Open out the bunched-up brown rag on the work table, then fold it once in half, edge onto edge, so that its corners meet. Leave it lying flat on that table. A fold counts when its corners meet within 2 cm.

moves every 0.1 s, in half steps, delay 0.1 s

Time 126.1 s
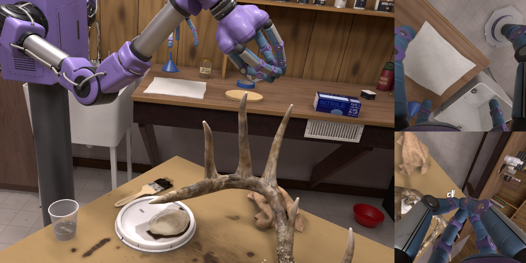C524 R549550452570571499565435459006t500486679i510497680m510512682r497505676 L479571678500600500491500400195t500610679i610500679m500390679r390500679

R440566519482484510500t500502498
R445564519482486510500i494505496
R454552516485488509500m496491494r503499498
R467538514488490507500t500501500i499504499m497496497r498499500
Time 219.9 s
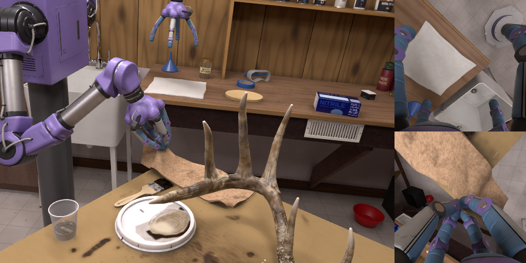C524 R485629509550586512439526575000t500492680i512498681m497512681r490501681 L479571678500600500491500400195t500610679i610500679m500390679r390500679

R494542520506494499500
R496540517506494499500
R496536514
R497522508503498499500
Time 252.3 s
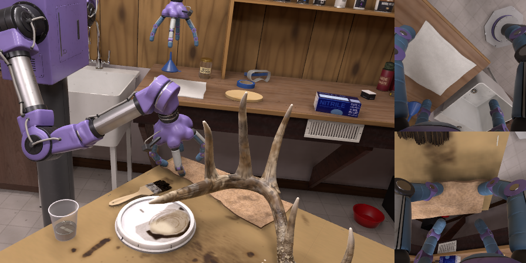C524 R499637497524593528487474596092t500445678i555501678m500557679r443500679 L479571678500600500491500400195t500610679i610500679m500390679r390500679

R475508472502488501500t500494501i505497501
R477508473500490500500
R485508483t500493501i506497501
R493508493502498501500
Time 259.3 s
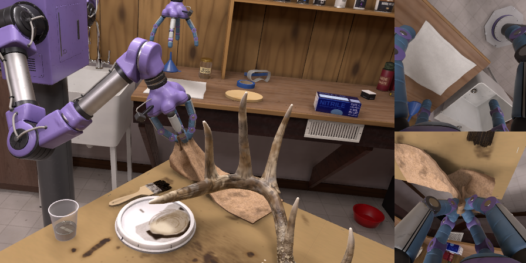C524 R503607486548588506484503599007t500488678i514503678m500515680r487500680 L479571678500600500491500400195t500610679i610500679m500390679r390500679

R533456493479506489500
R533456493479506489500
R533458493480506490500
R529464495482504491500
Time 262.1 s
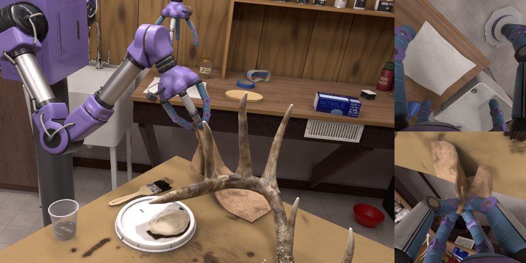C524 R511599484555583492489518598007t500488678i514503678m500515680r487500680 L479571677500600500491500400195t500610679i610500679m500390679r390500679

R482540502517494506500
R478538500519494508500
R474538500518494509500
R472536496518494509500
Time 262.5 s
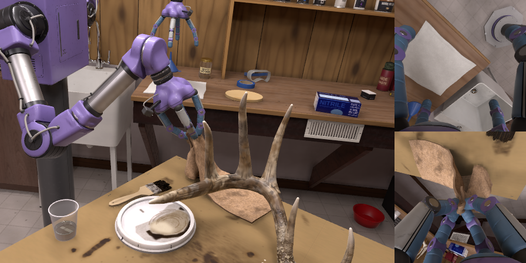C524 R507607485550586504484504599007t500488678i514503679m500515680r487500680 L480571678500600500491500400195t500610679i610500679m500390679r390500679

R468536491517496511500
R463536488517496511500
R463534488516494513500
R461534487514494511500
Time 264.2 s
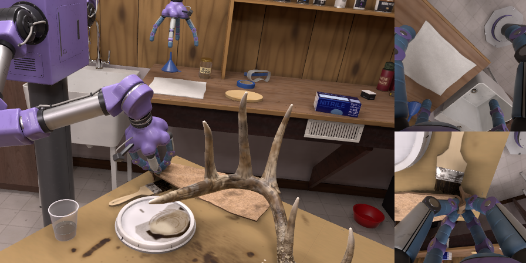C524 R484631475524592531479474594007t500489678i514503679m500516680r487500680 L479571678500600500491500400195t500610679i610500679m500390679r390500679

R502498501
R508484510499502494500
R515470517498502489500
R521456526496502483500
R526450529496504481500
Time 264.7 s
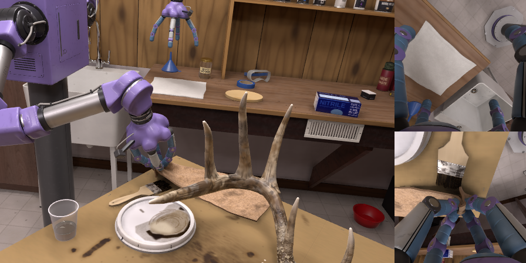C524 R486627477529591530479476595007t500489678i514503679m500516680r487500680 L479571678500600500491500400195t500610679i610500679m500390679r390500679

R527446532496504481500
R527446532496504481500
R527448532493504481500
R527448532489504481500
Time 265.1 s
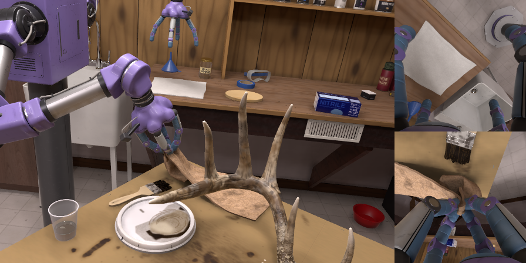C524 R492615484542587525479483596007t500489678i514503679m500515680r487500680 L479571678500600500491500400195t500610679i610500679m500390679r390500679

R526450529485502483500
R525454528484502485500
R525456528483502486500
R523458527482502488500
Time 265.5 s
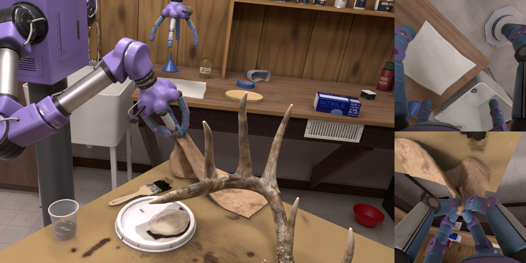C524 R498605490553584515479495598007t500489678i514503679m500515680r487500680 L479571678500600500491500400195t500610679i610500679m500390679r390500679

R519464522482502491500
R514472516485502493500
R507486507
R503496502
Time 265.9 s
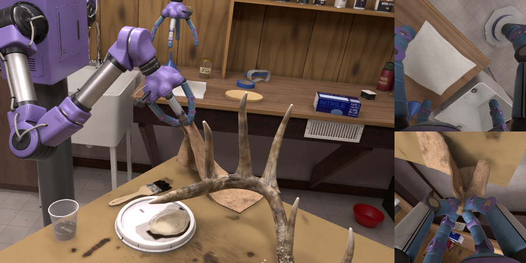C524 R502597494558581506480507598007t500488678i514503679m500515680r487500680 L479571678500600500491500400195t500610679i610500679m500390679r390500679

R500500500498500499500
hold
hold
hold
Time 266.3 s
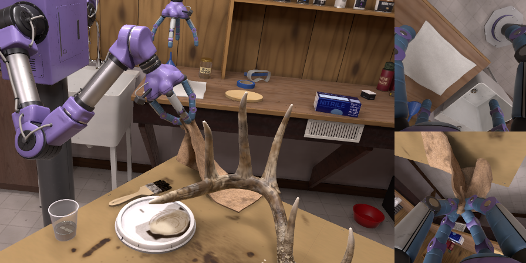C524 R502597494559581505480508598007t500488678i514503679m500515680r487500680 L479571678500600500491500400195t500610679i610500679m500390679r390500679

hold
hold
hold
hold
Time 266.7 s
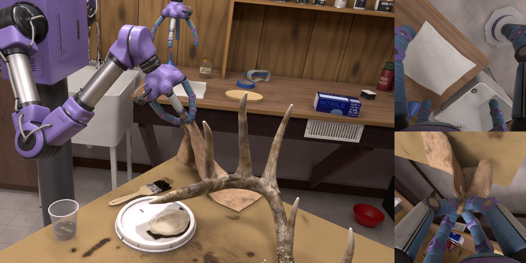C524 R502597494559581505480508598007t500488678i514503679m500515680r487500680 L480571678500600500491500400195t500610679i610500679m500390679r390500679

hold
hold
hold
hold
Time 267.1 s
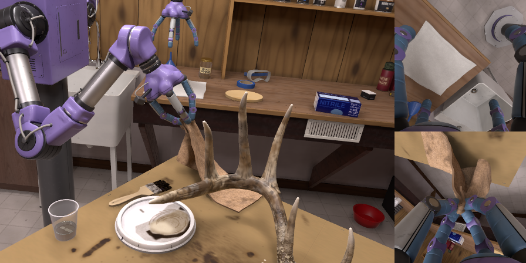C524 R502597494558581505480508598007t500488678i514503679m500515680r487500680 L480571678500600500491500400195t500610679i610500679m500390679r390500679

R499518502503500502500
R498534503508500505500
R498542503510498507500
R499540502510498507500
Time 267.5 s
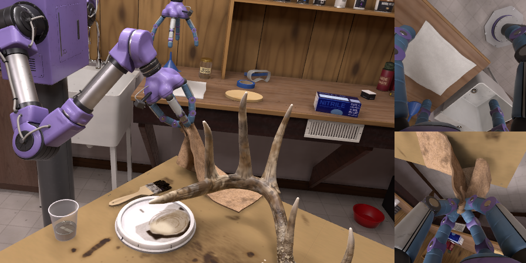C524 R502602494556582508480504598007t500488678i514503679m500515680r487500680 L479571678500600500491500400195t500610679i610500679m500390679r390500679

R496540495512500508500
R494538487512500510500
R491536477511500512500
R491530473511500512500
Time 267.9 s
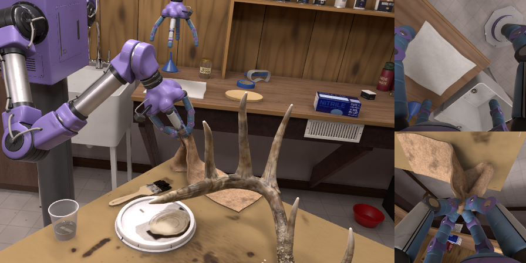C524 R500611493551585515479495598007t500489678i514503679m500515680r487500680 L479571678500600500491500400195t500610679i610500679m500390679r390500679

R490528467511500512500
R491530466511500512500
R488530466510502514500
R487528468508502513500
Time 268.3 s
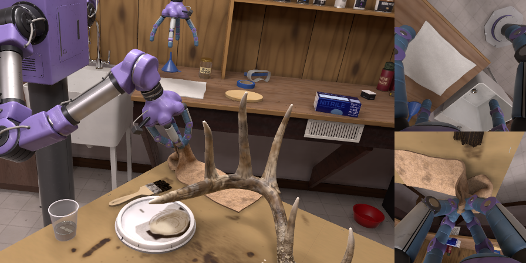C524 R498617486543588522481485597007t500489678i514503679m500515680r487500680 L479571678500600500491500400195t500610679i610500679m500390679r390500679

R487528468507502512500
R487530468507502512500
R486530470507502512500
R485528471505500510500
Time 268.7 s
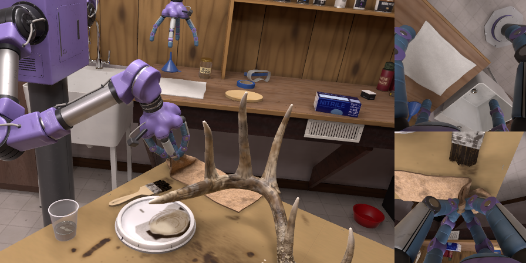C524 R495623480535590526484478596007t500489678i514503679m500515680r487500680 L480571678500600500491500400195t500610679i610500679m500390679r390500679

R485528471504500512500
R485528471504502512500
R486526474503502509500
R486522477502502508500
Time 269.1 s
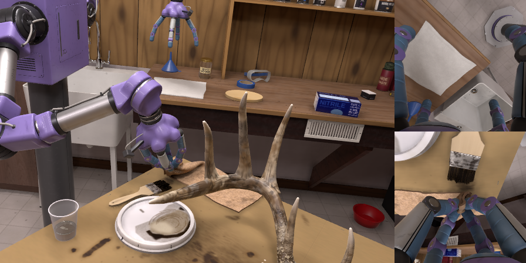C524 R492630474528591529486474596007t500489678i514503679m501515680r487500680 L480571678500600500491500400195t500610679i610500679m500390679r390500679

R493514486
hold
hold
hold
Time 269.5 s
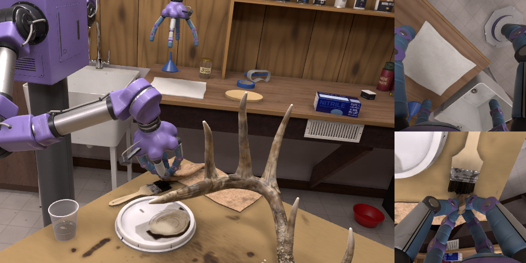C524 R490632471526592530488473595007t500489678i514503679m501515680r487500680 L479571678500600500491500400195t500610679i610500679m500390679r390500679

R500500500
R499506502
R499516502
R501522503502500501500
R500522504
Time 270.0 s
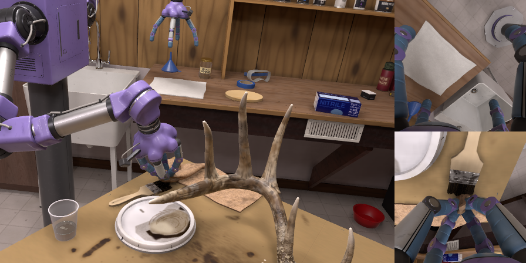C524 R490635471525592530488472595007t500489678i514503679m501515680r487500680 L479571678500600500491500400195t500610679i610500679m500390679r390500679

R498518503
hold
hold
hold
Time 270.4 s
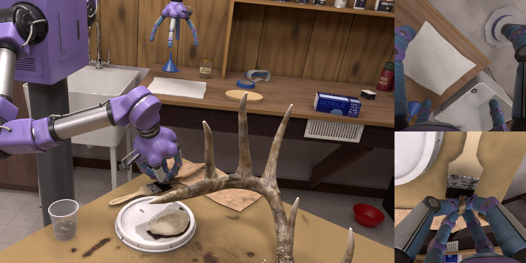C524 R490637472525592530488472595007t500489678i514503679m501515680r487500680 L479571678500600500491500400195t500610679i610500679m500390679r390500679

Rt500520485i466497475m499466474r534500474
Rt500497496i492497491m499491490r507500490
Rt500471502i524497499m499523498r475500499
Rt500467502i529498500m499529499r464500501
Rt500469501i539499501m499539501r459501502
Rt500477500i524500502m500523502r476500501
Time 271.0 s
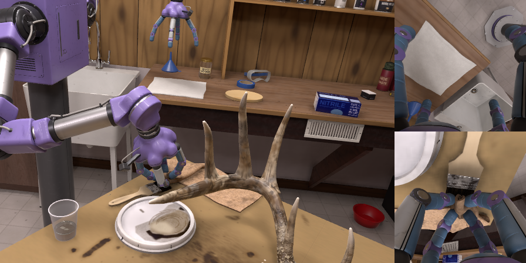C524 R490637472525592530488472595050t500465678i534500678m500535677r464500678 L479571678500600500491500400195t500610679i610500679m500390679r390500679

Rt500481501i512500501m500510501r492500500
R501504498t500484502i502500501
Rt500488503
Rt500502501
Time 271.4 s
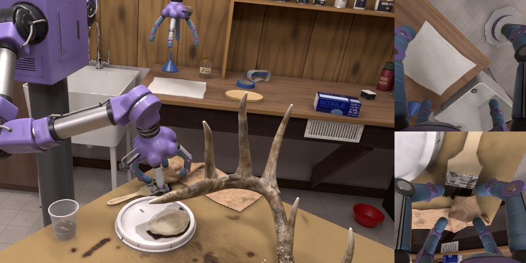C524 R490637472525592530488472595086t500445678i551500679m500550679r450500679 L480571678500600500491500400195t500610679i610500679m500390679r390500679

R500500500t500505501
R500500500t500506501
Rt500504500
R500498500
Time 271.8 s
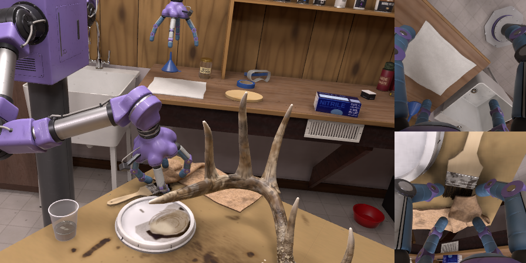C524 R490637472525592530488472595081t500449679i550500679m500550679r450500679 L479571678500600500491500400195t500610679i610500679m500390679r390500679

hold
hold
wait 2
R498478499
R498458499
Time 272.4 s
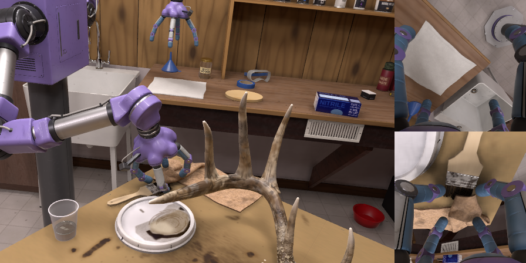C524 R490636472525592530488472595080t500450679i550500679m500550679r450500679 L479571678500600500491500400195t500610679i610500679m500390679r390500679

R497444498
R497440501500502500500
R496446509500512500500
R496460521501522498500
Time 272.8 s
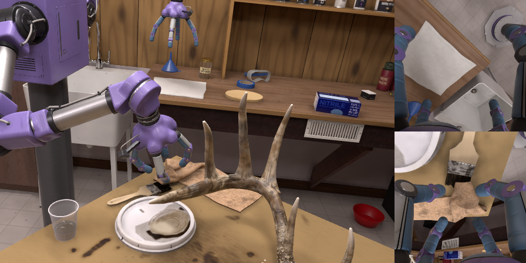C524 R489624472526592529490472596080t500450679i550500679m500550679r450500679 L479571678500600500491500400195t500610679i610500679m500390679r390500679

R497476531502530497500
R496490536502532497500
R495496537501534498500
R496496536501534498500
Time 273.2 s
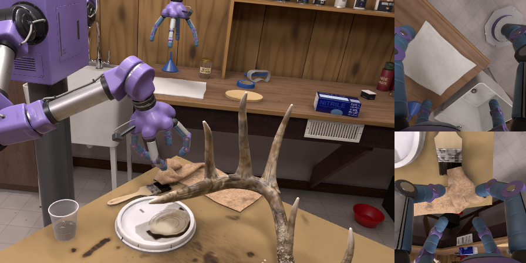C524 R489620478534591523510472595080t500450679i550500679m500550679r450500679 L479571678500600500491500400195t500610679i610500679m500390679r390500679

R496498536502532497500
R497498538502532497500
R497498538501532498500
R497498538501534498500
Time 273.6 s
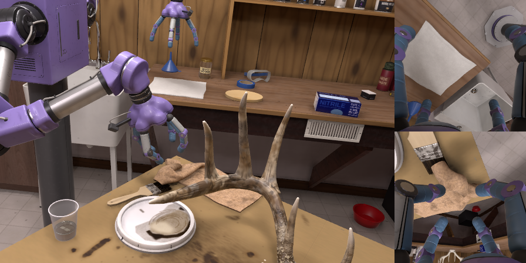C524 R488619486540590515533470589080t500450679i550500679m500550679r450500679 L479571678500600500491500400195t500610679i610500679m500390679r390500679

R498496537501534498500
R498496537501532498500
R498498537501532498500
R497498534501530498500
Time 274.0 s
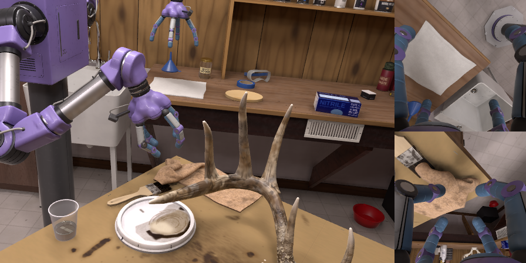C524 R488619493544589506554468578080t500450679i550500679m500550679r450500679 L480571678500600500491500400195t500610679i610500679m500390679r390500679

R497498527498524499500
R498498518498516499500
R499500509500510500500
hold
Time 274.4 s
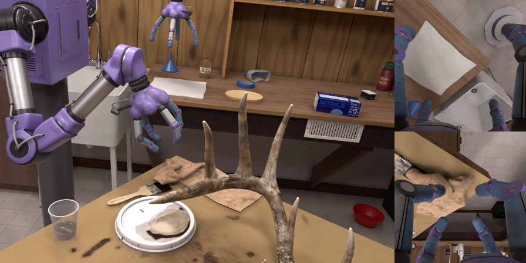C524 R487618498546589499565467569080t500450679i550500679m500550679r450500679 L479571678500600500491500400195t500610679i610500679m500390679r390500679

R500502500499500502500
hold
R500500500
R503500499t500496500i503500500m500504500r496500500
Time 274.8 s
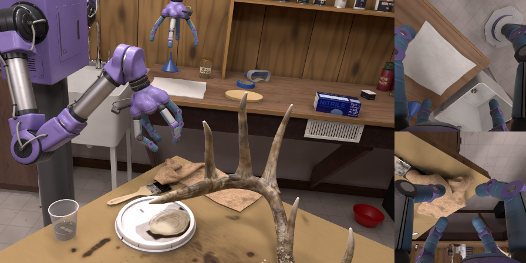C524 R487618498545589498566468568080t500450679i550500679m500550679r450500679 L479571678500600500491500400195t500610679i610500679m500390679r390500679

R511508502500506500500
R522516502501514503500i503500500
R531522503501520503500
R538524503499522502500
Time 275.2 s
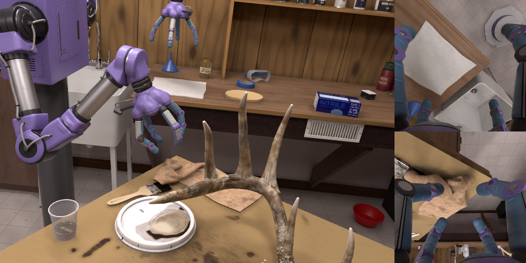C524 R490620498544590496570468564088t500446679i553500679m500554679r446500679 L479571678500600500491500400195t500610679i610500679m500390679r390500679

R540530504499524502500
R537532505501524503500
R527536503499518502500
R516538501497510501500
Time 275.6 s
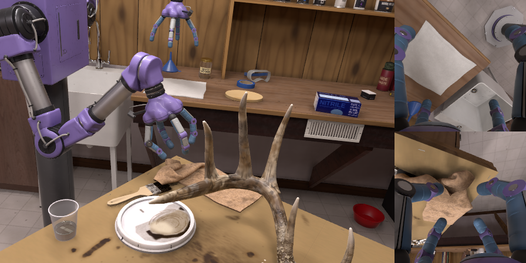C524 R498627499541591490581470551088t500446679i553500679m500554679r446500679 L480571678500600500491500400195t500610679i610500679m500390679r390500679

R507538500
R503534499
R501530498
R501528498
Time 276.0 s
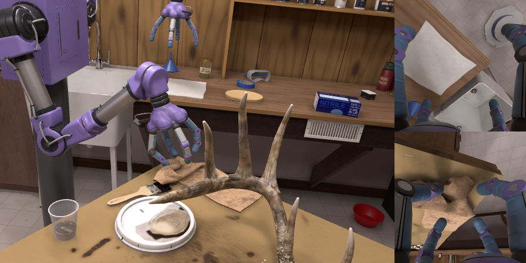C524 R500635499540591488582470549088t500446679i553500679m500554679r446500679 L479571678500600500491500400195t500610679i610500679m500390679r390500679

R500518500
hold
hold
R499506502t500503501i496499500m500495500r505500500
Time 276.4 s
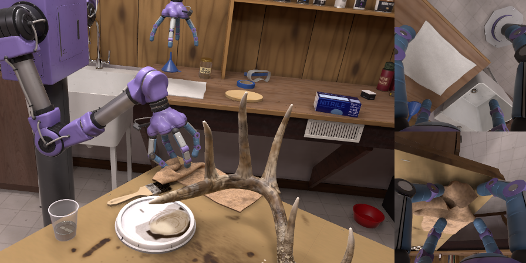C524 R500637499540591487582471549086t500448678i553501678m500554679r446500679 L479571678500600500491500400195t500610679i610500679m500390679r390500679

R499508502
R496508502t500503501i496499500
Rt500504501i496499501m500495500r505500500
R496508502t500503501i496499501m500495500r505500500
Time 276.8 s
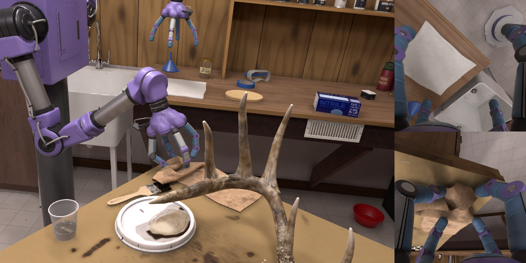C524 R499637499540591487582471549076t500454678i549501678m500549679r451500679 L479571678500600500491500400195t500610679i610500679m500390679r390500679

Rt500504501i496499501m500495500r505500500
R497508501t500504500i496499500m500495500r505500500
R497508501t500504500i495499500m500495500r505500500
R496508502t500504500i495499500m500495500r505500500
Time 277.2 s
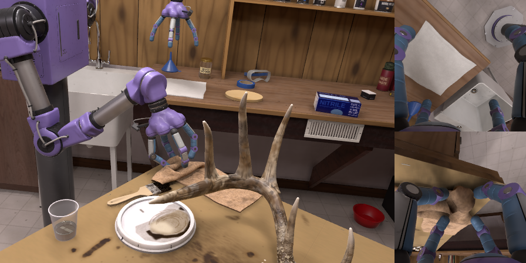C524 R499638499540591487582471549064t500460678i543501679m500544679r456500679 L479571678500600500491500400195t500610679i610500679m500390679r390500679

R496506502t500503501m500495500r505500500
R496506502t500502501i496499501m500495500r505500500
R497506501t500502501i496499501m500495500r505500500
R496506502t500503501m500495500r505500500
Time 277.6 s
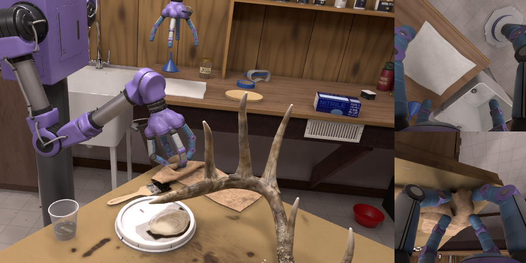C524 R498638500540591487582470549052t500466678i537502678m500538679r462500679 L479571678500600500491500400195t500610679i610500679m500390679r390500679

Rt500503501i496498500m500495500r505500500
R496506502t500503501i495498500m500495500r505500500
R496508502t500503501m500495500r505500500
Rt500503501i496499501m500495500r505500500
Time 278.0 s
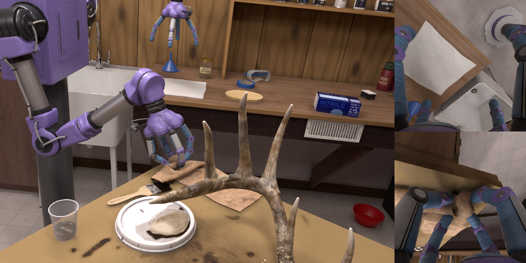C524 R497639500540591487582470549041t500472678i531501678m500532679r468500679 L479571678500600500491500400195t500610679i610500679m500390679r390500679

R497506501t500503501i496499501m500495500r505500500
R496506502t500503501i496499501m500495500r505500500
R496508502t500504501i495499500m500495500r505500500
Rt500504501i495499500m500495500r506500500
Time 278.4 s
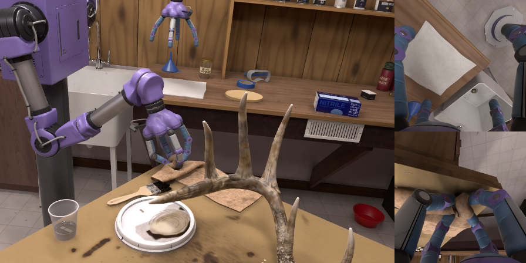C524 R496639500540591487582470549030t500477678i525501679m500527679r473500679 L479571678500600500491500400195t500610679i610500679m500390679r390500679

R497506501t500504501i495499500m500494500r506500500
R496506502t500504500i496499500m500494499r506500499
R496508502t500504500i495499500m500494499r506500499
R498508503t500504500i495498500m500494499r506500499
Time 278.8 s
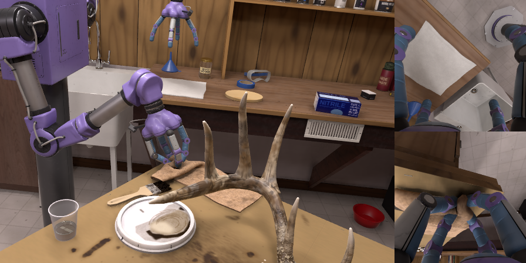C524 R496639501541590487582470549018t500483678i521502679m500521679r479500679 L479571678500600500491500400195t500610679i610500679m500390679r390500679

R496508502t500499501i495498500m500494500r506500500
R496508502i499497499m500494499r507499499
R496510502t500498500m500492499r508499499
R496510502i500497499m500491498r509499498
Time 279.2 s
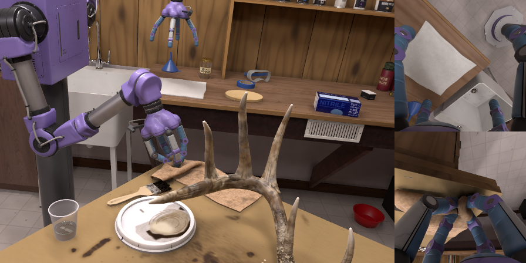C524 R495640501541590487582470549015t500484679i519503679m500519680r481501681 L479571678500600500491500400195t500610679i610500679m500390679r390500679

R496510502m500491498r504499498
Rt500509496i486497493m500483490r518500490
R497510501t500518489i472497483m500469478r532500478
R497510501t500526483i462497473m500460468r542500468
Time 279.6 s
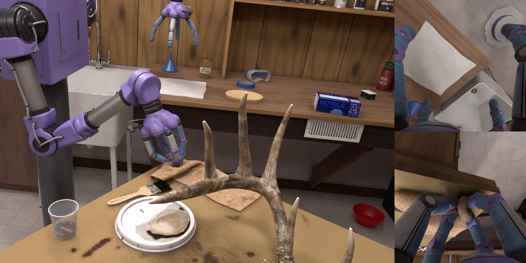C524 R495640501541590487582470549011t500485678i518503678m500516681r483500681 L479571678500600500491500400195t500610679i610500679m500390679r390500679

hold
Rt500524484i465497474m500462470
R500506500502500501500r539500470
R498500506504500500500
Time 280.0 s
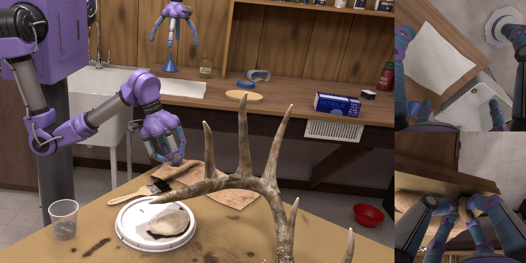C524 R494640501541590487582470549008t500487677i516503678m500515679r485500680 L479571678500600500491500400195t500610679i610500679m500390679r390500679

R499492513508498498500
R497484519511498498500
R497478519511498498500t500523485i466497475m499463472r538500471
R499478521511498498500t500517489i473497482m499470479r531500479
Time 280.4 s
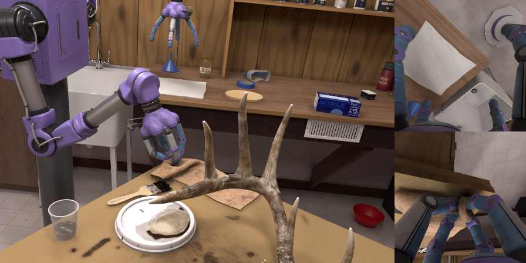C524 R494638504542590493581466548008t500487677i516503678m501514679r485500679 L479571678500600500491500400195t500610679i610500679m500390679r390500679

R498480518511496498500t500512493i481497489m499478486r523500486
R499484513508498498500t500510495i484497491m499481488r520500488
Rt500511494i483497490m499480487r521500487
Rt500510494i483497490m499481488
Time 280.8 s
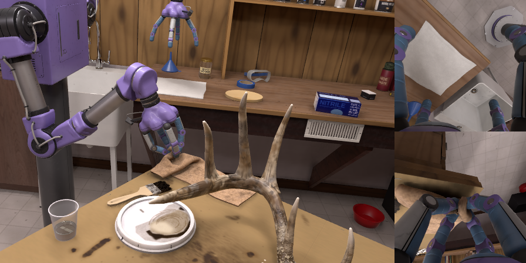C524 R494634508544590499580462547009t500486677i517503678m501515680r484500680 L479571678500600500491500400195t500610679i610500679m500390679r390500679

Rr521500487
hold
hold
R502508497
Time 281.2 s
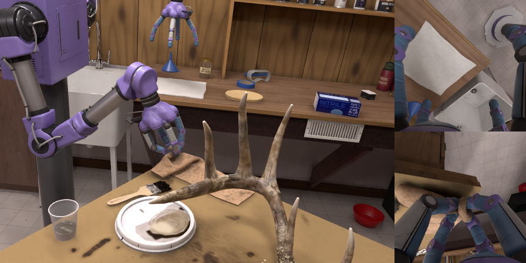C524 R494634508544590499580462547009t500486677i517503678m501515680r484500680 L479571678500600500491500400195t500610679i610500679m500390679r390500679

R502520494498500499500
R501528491496500500500
R501528491496500500500
R502520494
